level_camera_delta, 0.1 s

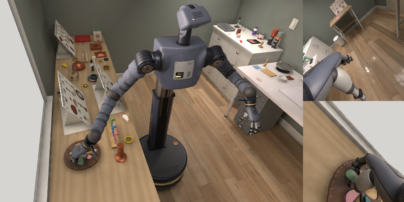R -346 1094 681, -2 100 8, -93 1 -38, 26, tips 15 26 124, 24 68 125, 7 67 125, -10 42 57, -21 41 52. L 678 918 872, 0 100 0, -29 0 96, 96, tips 15 12 123, 21 -106 124, 4 -106 125, -13 -107 122, -28 -104 102. Base. Camera 1890, 5 65 76, 100 -7 0

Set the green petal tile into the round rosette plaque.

R500501500499500500486t499508498i499496499m500496499r500500500l501500500 L500500500 B500500500
